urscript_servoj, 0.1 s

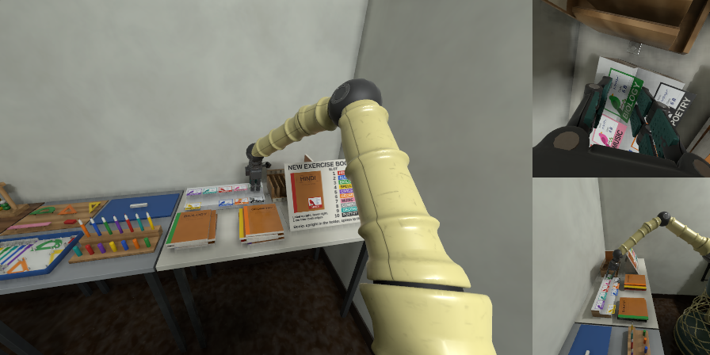R joints 130 28 17 81 -55 -40 133, 937 -420 89, 34 -11 -93, -88 31 -36, 39. Torso joints 490. Base. Head -29 28. Camera 129 -44 607, 77 -43 -47, -48 -88 0
servoj([2.2633, 0.4966, 0.2949, 1.4141, -0.9589, -0.6914, 2.3185])
rq_move(165)
set_torso([0.490])
set_base([0.000, 0.000, 0.0000])
set_head([-0.5053, 0.4899])

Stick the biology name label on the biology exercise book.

servoj([2.2186, 0.5168, 0.3682, 1.3256, -0.8892, -0.8483, 2.2223])
set_torso([0.491])
set_base([0.000, 0.000, -0.0002])
